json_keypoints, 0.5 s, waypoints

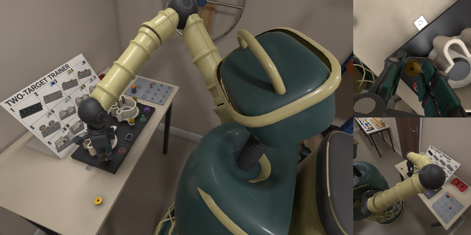R 517 72 80, 0 0 -100, 73 -68 0, 30. Base. Camera 101 324 737, 31 -64 -70, -85 -51 9
{"arm": {"points": [516.6, 71.2, 200.0, 498.3, 88.8, 80.0, 535.1, 54.5, 79.9]}, "base": [0.0, 0.0, 0.000]}

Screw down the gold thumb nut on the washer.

{"arm": {"points": [516.5, 71.3, 197.0, 496.0, 86.3, 77.0, 537.0, 57.2, 76.9]}, "base": [0.1, 0.1, 0.000]}
